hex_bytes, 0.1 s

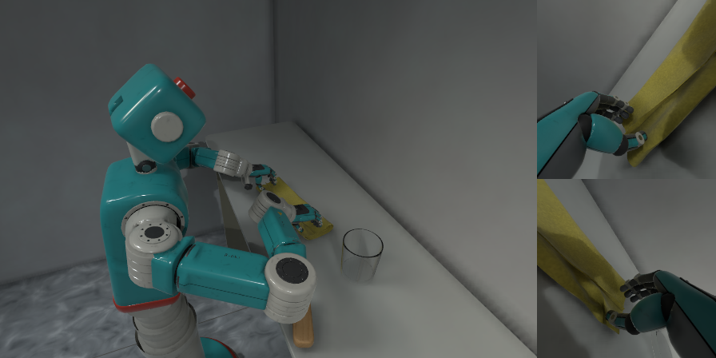R 82 521 565, 27 95 15, 83 -31 46, 27, tips 10 13 82, 14 49 83, 2 49 83, -8 49 80, -19 51 72. L -15 521 741, 27 95 15, -83 31 -46, 26, tips 10 -13 82, 14 -49 83, 3 -49 83, -9 -49 80, -18 -50 72. Camera 546, -2 56 83, 100 3 0

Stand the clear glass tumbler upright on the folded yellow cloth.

8027AB7FC8B27F68009308008008008008008008008008008008008008008008007F48527F074380880297B800800800800800800800800800800800800800800800
